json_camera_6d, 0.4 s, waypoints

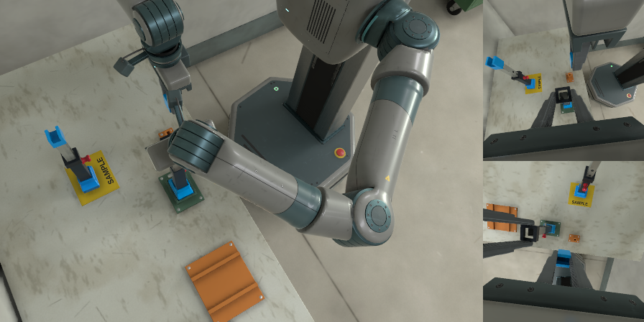R -154 -134 978, -5 41 91, -49 -81 33, 30. L -149 -38 938, -29 -6 95, 87 -43 24, 38. Base. Camera 1914, 6 -39 -92
{"right": {"position": [-0.154, -0.134, 0.978], "rotation": [-0.869, 0.431, -0.242, -0.491, -0.806, 0.330], "gripper": 0.030}, "left": {"position": [-0.149, -0.038, 0.938], "rotation": [-0.397, -0.900, -0.178, 0.869, -0.431, 0.242], "gripper": 0.038}, "base": [0.000, 0.000, 0.000]}

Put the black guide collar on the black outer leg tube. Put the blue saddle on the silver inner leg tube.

{"right": {"position": [-0.154, -0.134, 0.978], "rotation": [-0.869, 0.431, -0.242, -0.491, -0.806, 0.330], "gripper": 0.000}, "left": {"position": [-0.149, -0.033, 0.947], "rotation": [-0.397, -0.900, -0.178, 0.869, -0.431, 0.241], "gripper": 0.027}, "base": [0.000, 0.000, 0.000]}
